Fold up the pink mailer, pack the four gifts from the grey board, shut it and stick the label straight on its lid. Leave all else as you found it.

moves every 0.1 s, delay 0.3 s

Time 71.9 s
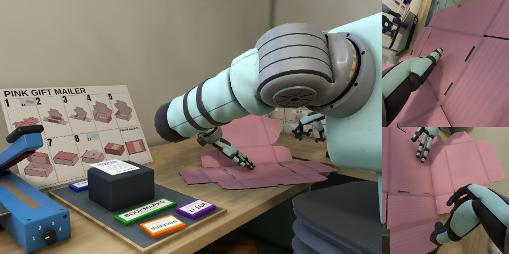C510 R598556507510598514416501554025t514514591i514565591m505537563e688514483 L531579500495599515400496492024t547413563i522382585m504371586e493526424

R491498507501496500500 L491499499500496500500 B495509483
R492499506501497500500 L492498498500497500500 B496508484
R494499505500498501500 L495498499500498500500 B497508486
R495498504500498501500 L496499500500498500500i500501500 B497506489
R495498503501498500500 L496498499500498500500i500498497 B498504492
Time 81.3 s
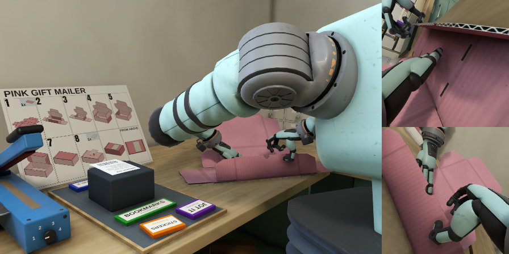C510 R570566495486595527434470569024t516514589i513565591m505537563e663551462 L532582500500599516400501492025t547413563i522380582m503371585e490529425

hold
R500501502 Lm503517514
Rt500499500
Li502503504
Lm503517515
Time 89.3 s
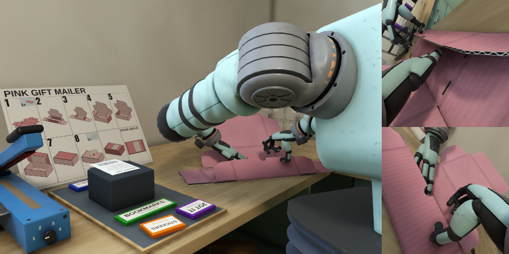C510 R569568499488596525434473570025t514513590i513565591m505537563e662550463 L532582501501600509400501499025t547413563i523380582m504371586e496527430

L499506501496504506500
L499506500497502506500i500500501
Li499499500
Rt499501501 Li499499499m503518515
Li499499499
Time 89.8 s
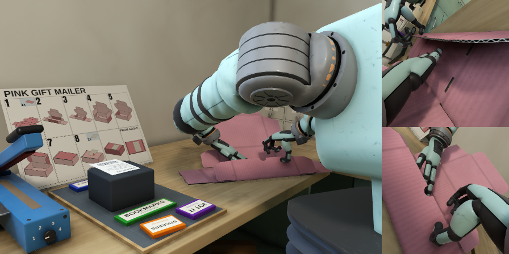C510 R569568499488596525434473570025t514513590i513565591m505537563e662550463 L532582502501600502400501505024t547413563i523381583m504371586e504524435

Li500499499
hold
Rt499501500
Lm502518515
hold
R500502503500500499500 L499506498
R499503505
R499504505499500500500 Lm502518515
R499504505
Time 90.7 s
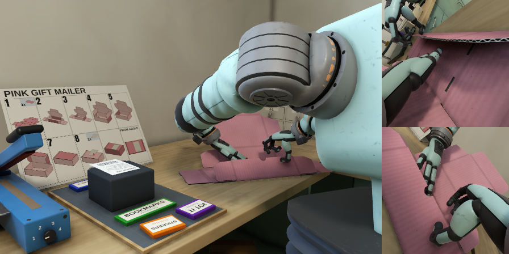C510 R569568499488596525433473570025t514513591i513565591m505537563e661550463 L532581502501600502400501505025t547413563i522380581m504371586e504524435

R498505506
R498506506 Lm503517515
R499507505t498502500
R499508506
R498508506
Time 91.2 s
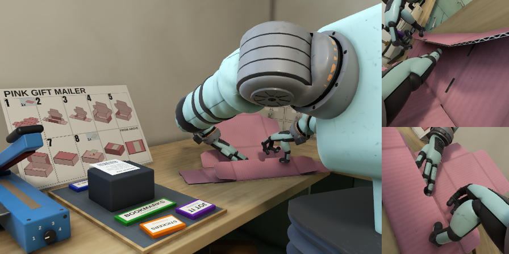C510 R568569500488596524433474570026t515512590i513565591m505537563e661550464 L532581502500600502400500505025t547413563i522380581m503372586e504524435

R498509507 Lm504516514
R498510507 Lm505516514
Lm505516513
R499509505t499502500 Lm506515513
hold
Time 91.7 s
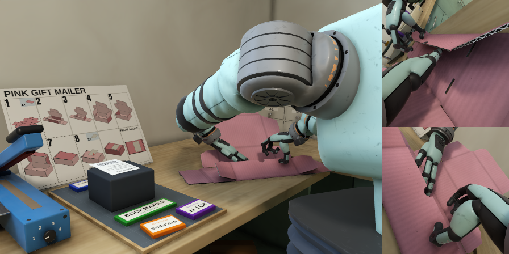C510 R568570501488596524433475570025t514513590i513565591m505537563e660550464 L532581502501600502400500505025t547413563i522380581m502372587e504524436

hold
Lm507514512
hold
hold
Rt500501501 Lm507514512
Lm508514512
hold
Lm508513511
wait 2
R499505503 Lm508513511
R500500499
R501496494501500500500
R502492489
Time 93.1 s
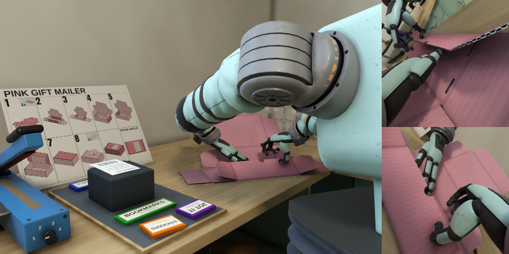C510 R568570501489596524433475570025t514513590i513565591m505537563e660550464 L532581502500600502400500504025t547413563i522380581m503372586e504524436

R504490485t500501501e503500498 Lm505514513
R506490483e505500498
R507493481e505502495 Lm504515514
R508498481e507504493 Lm503515514
R510500482t500499500
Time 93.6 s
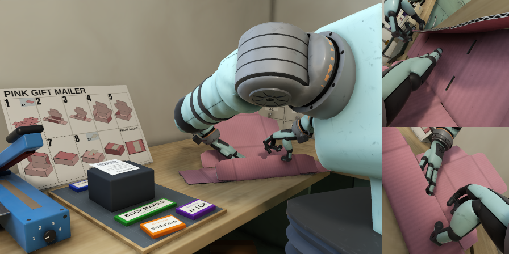C510 R570566495489596525433474570024t514514591i513565591m505537563e662550463 L531582503500600501400500505025t547413563i523379581m506370584e504524435

R511502483 Lm503515514
R510503486 Lm503515514
R509504490 Lm503515514
R508506491t499500499
R506505492 Lm503515514
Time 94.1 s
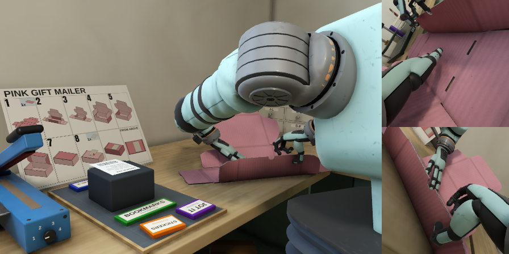C510 R575566486488596525433474570025t514514591i513565591m505537563e667553458 L531582503500600502400500505025t547413563i523379581m505371585e504524435

R504503495 Lm503516514
hold
Lm502516514
Lm502516514
hold
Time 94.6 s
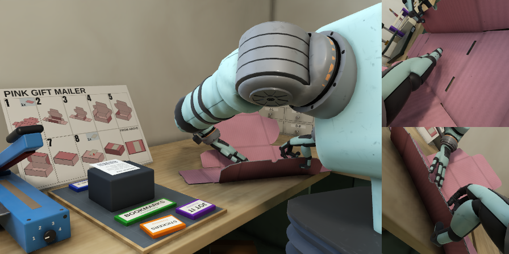C510 R578568483489596525433474570024t513514590i513565591m505537563e670554455 L532581503501600502400500505025t547413563i523379581m504371585e504524435

hold
Rm500499500
hold
R499500500
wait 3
R500493506
R501486511m499501500 Lm502516515
R504483509m500501500
R507482504
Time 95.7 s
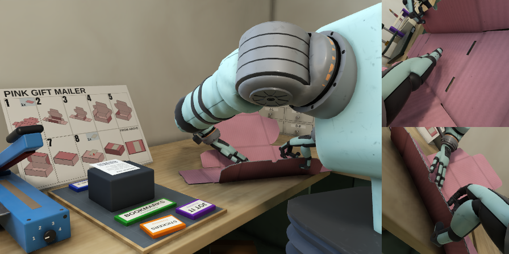C510 R578568483489596525433474570024t513514590i513565591m505536563e670553456 L532581503501600502400501505025t547413563i523379581m504371585e504524435

R509480502 Lm502515514
R511480503 Lm502516515
R516484502e515487505
R521490502e522486500
R522491502 Lm503517515
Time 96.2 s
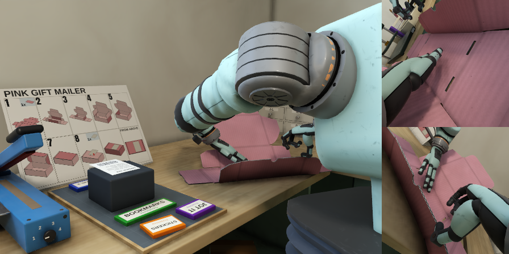C510 R581559487489596525433474570025t513514590i513565591m505537563e672548460 L531582503501600502400501505025t547413563i523379581m504371585e504524435

R520491501 Lm503518515
R512495500
Lm503516514
R500499500
Lm503515513
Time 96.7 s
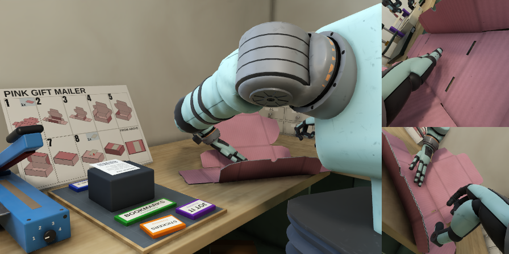C510 R592553488488596525433474570025t513514590i513565591m505537563e683542459 L532581503501600502400501505025t547413563i523379581m504371586e504524435

hold
Lm502516514
Rt500497501i500503500
R501500500501501503500t500492505i500509505
R503501500503502507500t500488510i500514512
R505501500504503508500t500485513i500517513
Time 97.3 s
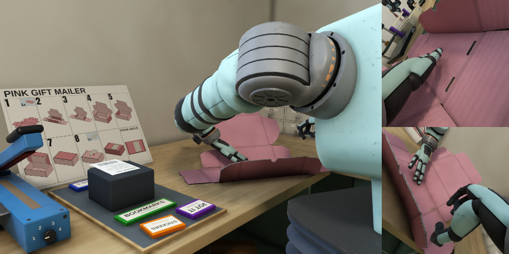C510 R593553488489596525433474570025t513513590i513566591m505537563e683542459 L532581503501600502400501505025t547413563i523379581m504371585e504524435

R505503500504503507500t499482508i500513507
R504510501504502507500t500487503
R502517502504501506500t500493500i500503499
R501521503504501506500
R500522504504502506500
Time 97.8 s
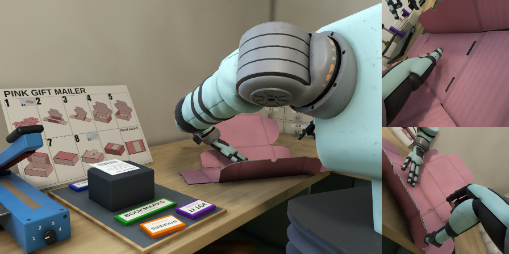C510 R595556489477592531441461571056t512492604i513585605m505537563e689546449 L532581503501600502400501505025t547413563i523379581m504371585e504524435

R497519510
R494515515501500501500
R495508511 L499506498
hold
hold
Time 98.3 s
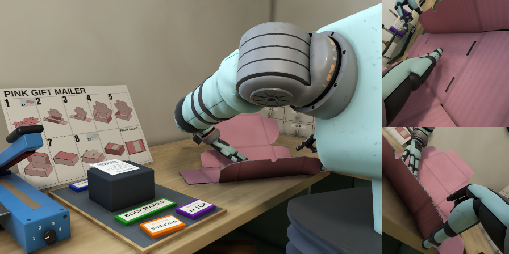C510 R593567494471588537445453569060t513490603i513588604m505537563e690552441 L532581503501600502400500505025t547413563i523379581m503371585e504524435

hold
hold
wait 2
R499498502500499500500
R497496510500496500500
R496494517500494500500 Lm503516514
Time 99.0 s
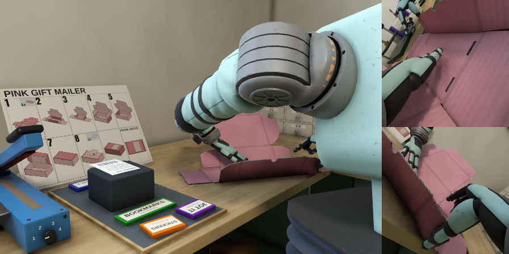C510 R593568494471588537445453569060t513490603i513588604m505537563e689552442 L532581503501600502400500505025t547413563i523379581m504371585e504524435

R495494515500493500500
R495495509500493500500
R495496506500493500500
R494496505500493500500
R493497505500493500500
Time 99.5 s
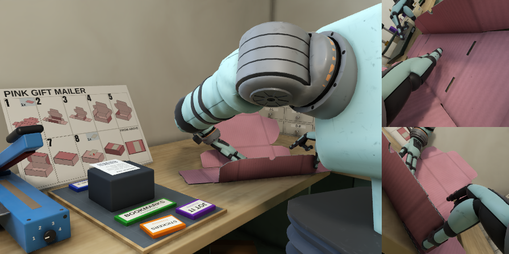C510 R591566501468588534439453564060t513489603i513588604m505537563e690545449 L532581503501600502400500505025t547413563i523379581m504371585e504524435

R492497504500493500500
R493496504500493500500
R493496504500493500500
R492496503500493500500t500502501
R491496502500493500500t499503501
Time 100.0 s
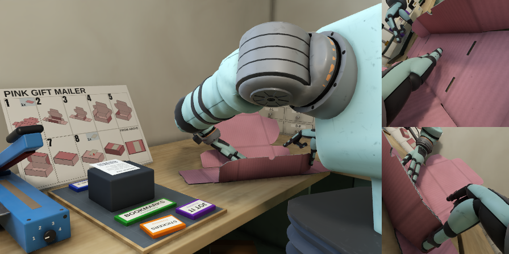C510 R587565503463588529431453555061t513488603i513588604m505537563e690538456 L532581503501600502400500505025t547413563i523379581m504371585e504524435

R491496501500493500500
R490496500500493500500
R489497499500493500500t500503501
R489497498500493500500
R489496497499493500500t501503501
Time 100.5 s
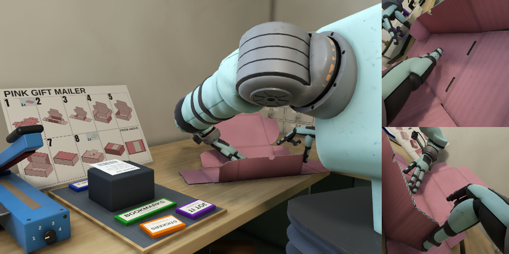C510 R583563505460588524424453545061t512489603i513588604m505537563e688532462 L532581503501600502400500505025t547413563i523379581m504371585e504524435

R488496497499492500500 Lm502516514
R485497495500490500500t502502501
R481498492500489500500
R482499491500489500500
R485499490500490500500
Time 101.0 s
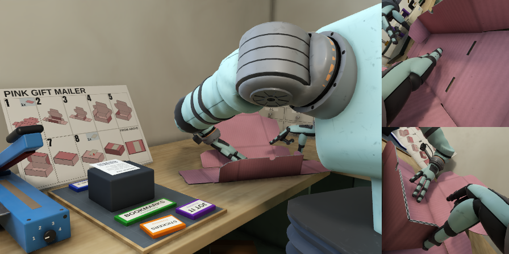C510 R576562503456588518418453534059t512490603i513588604m505537563e684525469 L532581503501600502400500505025t547413563i523379581m504371586e504524435

R487499489500491500500
R489499489499492500500
R494499493500495500500t501501500
hold
hold
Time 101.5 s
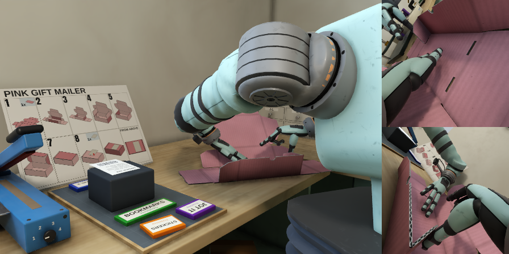C510 R568562498454588509414453517059t513490603i513588604m505537563e677516476 L532581503501600502400500505025t547413563i523379581m504371585e504524435

hold
hold
Rt501500500
R498500497
R496501495500499499500
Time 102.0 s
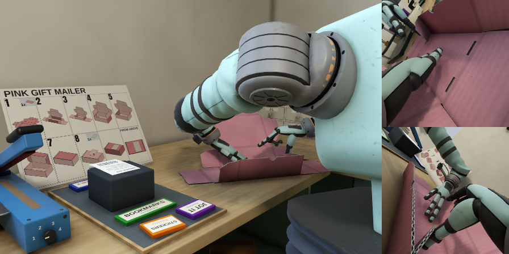C510 R567562497453588508413453514059t513490603i513588604m505537563e677515477 L532581503501600502400500505025t547413563i523379581m504371585e504524435

R496501495t502499500
R497501495499499500500
R497501495t501500500
R498501495500499500500
R498500494500498500500t501500499
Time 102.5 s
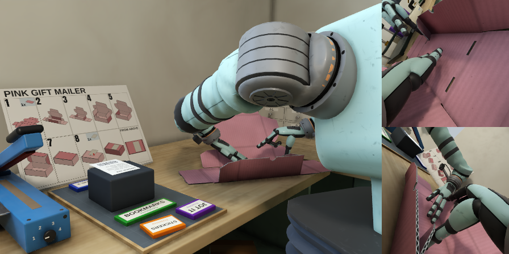C510 R566563495454589507412454513060t513490603i513588604m505537563e676515477 L532581503501600502400500505025t547413563i523379581m504371585e504524435

R498500493t500500499
R498500493500499500500t501500499
R498500494500499501500
R498501495500499501500t498501500
R499501495500499500500t503500501
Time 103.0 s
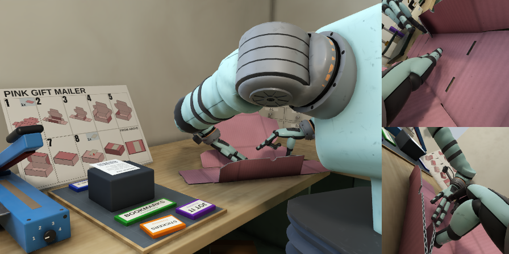C510 R565564492454589506412454511060t513489602i513588604m505537563e675516477 L532581503501600502400501505025t547413563i523379581m504371586e504524435

R499500494500499500500
R499499494500499500500t503500501
R499499495t500501500
R499500496t502501500
Rt502501500
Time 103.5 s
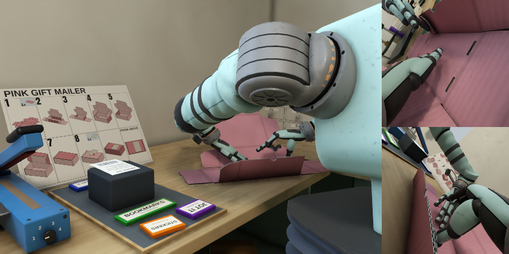C510 R565564489453588505412453509061t514489603i513588604m505537563e675517477 L532581503501600502400500505025t547413563i523379581m504371585e504524435

Rt502500500 Lm501516515
Rt501500500
hold
Lm502515514
hold
Rt503500500
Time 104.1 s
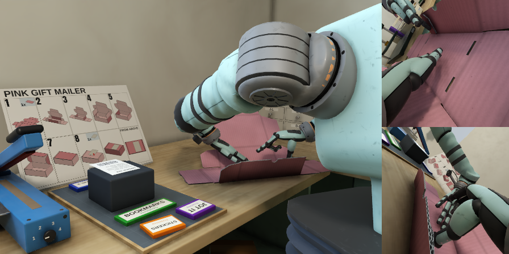C510 R564565489453588505412453509060t513489602i513588604m505537563e675518476 L531581503501600502400500505025t547413563i523379581m503371585e503524435

Rt501501500
Rt503500500
Rt500501500
Rt502500500
Lm502516513
Rt499500500
Rt503500500
Rt502500500 Lm502517514
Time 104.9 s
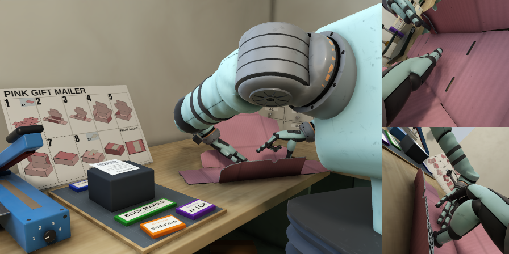C510 R564565489453588505412453509060t513490602i513588604m505537563e675518476 L532581503501600502400501505025t547413563i523379581m504371585e503524435

Rt499500500 Lm502518514
Rt502500500
Lm502518515
Rt500501500 Lm502516514
Rt503500500 Lm502517515
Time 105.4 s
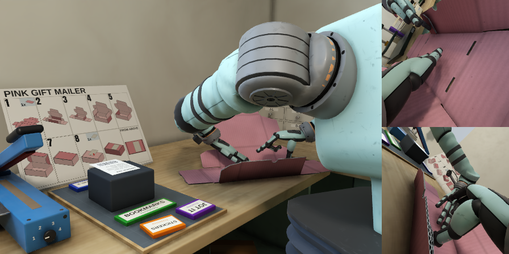C510 R565565489453588505412453509059t513490602i513588604m505537563e675518476 L532581503500600502400500506025t547413563i523379581m504372585e504524435

Rt502500500 Lm502517514
Rt499500500 Lm502517515
Rt502500500
hold
Rt499501500 Lm502518515
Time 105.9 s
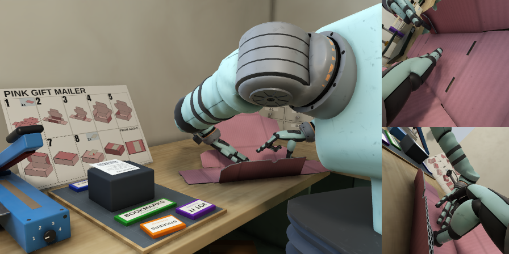C510 R564565489453588505412453509059t514490602i513588604m505537563e675518476 L532581503500600502400500506025t547413563i523379581m504372585e504524435

Rt503500500 Lm502518516
Rt502500500
Rt504500500
Rt502500500 Lm502516515
Rt501500500
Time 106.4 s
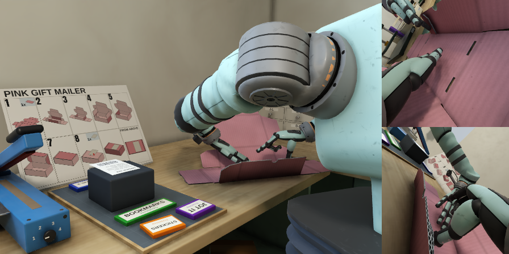C510 R564565489453588505412453509059t514491603i513588604m505537563e675518476 L532581503501600502400500505025t547413563i523379581m504371586e504524435

Rt503500499
Rt502500499 Lm502515514
Rt501500499
Rt499501500
Rt503502501
Rt502503501
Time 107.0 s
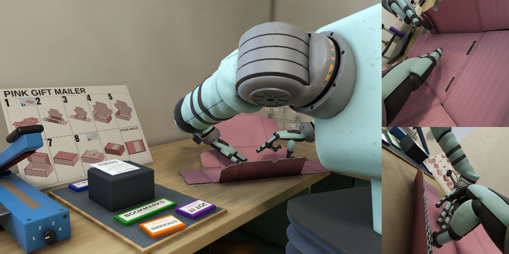C510 R564565489453588505412453509059t514491602i513588604m505537563e675518476 L532581503501600502400501505025t547413563i523379581m504371585e503524435

R500497500500500499500
R500492503500500497500t501502500e495482507
R501487507500501496500t498501500e494474509
R502485509499501495500t502500500e494473508 Lm502516514
R502485509499501493500t498498501
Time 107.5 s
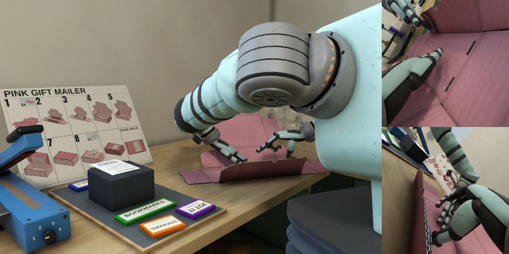C510 R565564489454589504412454509056t515493603i513588604m505537563e675515478 L531581503501600502400500505025t547413563i523379581m504370585e504524435

R505486512499502491500t499496501
R509487513498503489500t497497501 Lm502516514
R510487513498503487500t500498500 Lm502517514
R512487513498504488500t500499500
R515492515499504491500
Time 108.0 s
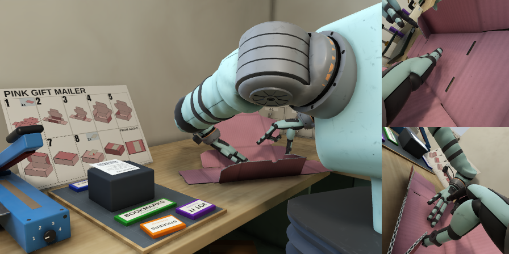C510 R567557495467594504407466512059t513491603i513588604m505537563e672499481 L532581503501600502400500505025t547413563i523379581m504371585e504524435

R519496517499503493500
R522498518498503494500 Lm502518514
R522499518498503494500
R522500519499503494500 Lm502517514
R521500519499503495500 Lm502515514
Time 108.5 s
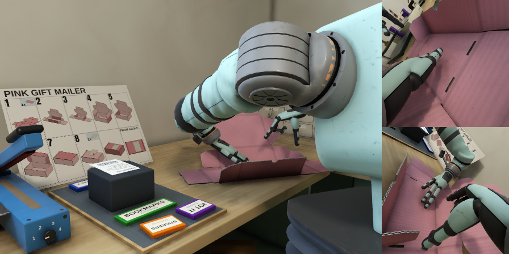C510 R577553504484599503403484520060t513489603i513588604m505537563e674491480 L532581503501600502400500505025t547413563i523379581m504371585e504524435

R521499518499504495500 Lm502515513
R521499517499504494500 Lm502515514
R521498518499503494500 Lm502517515
R521498519499503494500
R521499519499504494500 Lm502518516
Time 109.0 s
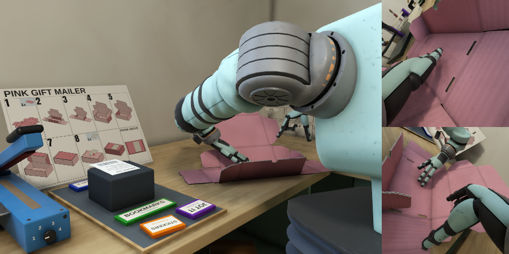C510 R589553514494600500404495526060t513489603i513588604m505537563e677490478 L532582503500600502400500505025t547413563i523379581m504371585e504524435

R520501519499504494500
R516508519499503495500e493502504
R511516519499503496500
R507518519499504497500
R504518517499503497500 Lm502517515
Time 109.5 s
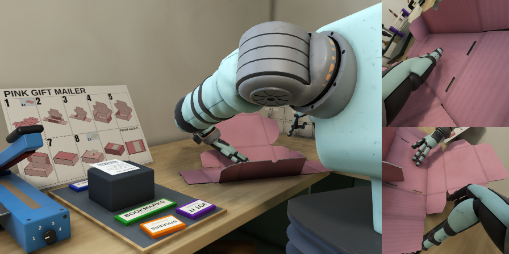C510 R602554525505600498406506532060t513489603i513588604m505537563e677490478 L532581503500600502400500505025t547413563i523379581m504371586e504524435

R497519512500502498500
R489519505
R481511497
R477503492
R485500493
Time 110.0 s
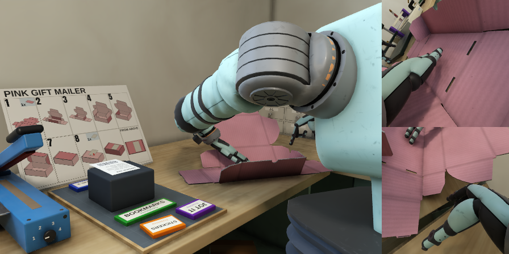C510 R603565534510599495408511537060t513489603i513588604m505537563e670497482 L532581503501600502400500505025t547413563i523379581m504371586e504524435

hold
hold
R500499499
R500501493
R501503487
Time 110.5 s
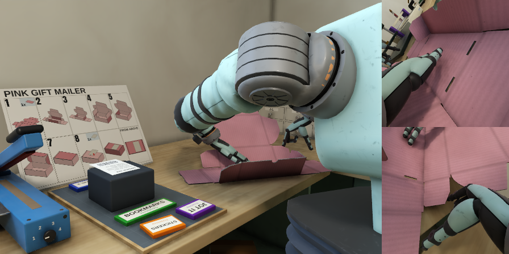C510 R596567532510599496408511537060t513489603i513588604m505537563e667497483 L532581503501600502400500505025t547413563i523379581m504371586e504524435

R502503484
R503502484i502501500
R503501486500498501500
R503500489501498502500e506497497
R502499490501498502500
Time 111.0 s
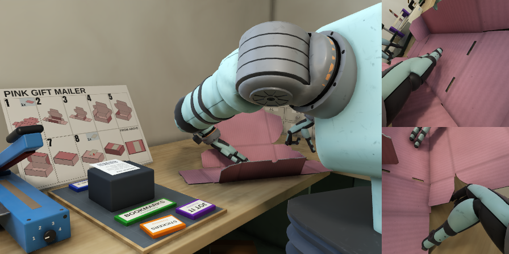C510 R597569526509599496408510537060t513489603i512588604m505537563e671496481 L532581503501600502400501505025t547413563i523379581m504371586e504524435

R502498490501498502500i502500500 Lm501518515
R500498489501498502500
R498496490500498502500
R497496490500497503500
R497497489501497503500 L499506498
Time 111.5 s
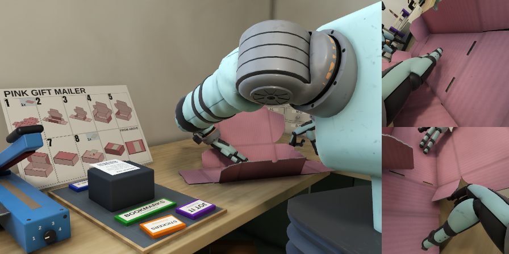C510 R598568521505600498406505534060t513490603i513588604m505537563e675494479 L532581503501600502400501506025t547413563i523379581m504372586e504523435

R496498491501498502500i500503499 Lm502517514
R494498493501498502500i500504499
R493497494501498503500i500504498 Lm501516514
R493497494501498503500i500503499
R491497495i499503499
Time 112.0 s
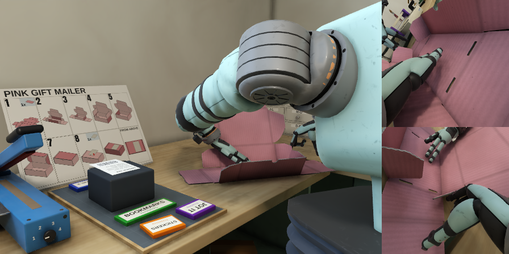C510 R596567516500600500405500530060t513490603i514588604m505537563e678494478 L532581503501600502400501506025t547413563i523379581m504372586e505523435

R489497496500499502500 Lm501516514
R488498496500499502500
R489498496501499502500i501501500
R489499497
R488500499
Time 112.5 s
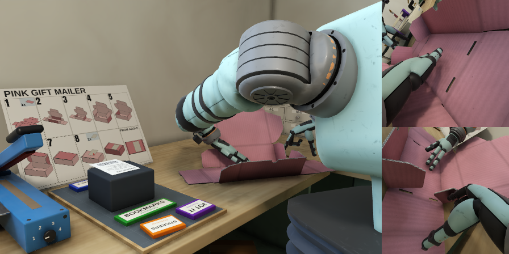C510 R591567514496600501404496528061t513489603i512590603m505537563e676495479 L532581503501600502400501506025t547413563i523379581m504372586e504523435

R488501500i501500500
R488502499
R489502501 Lm501515514
R490502502
R491501502
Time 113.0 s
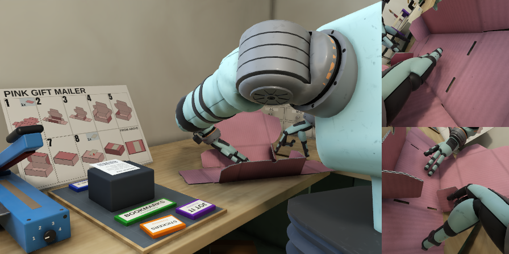C510 R585567513495600501404495527061t513489603i513589604m505537563e672496481 L532581503501600502400501506025t547413563i523379581m504371586e505523435

R492501502 Lm501515513
R491504502 Lm501516514
R490506503
R493504502 Lm501515513
hold
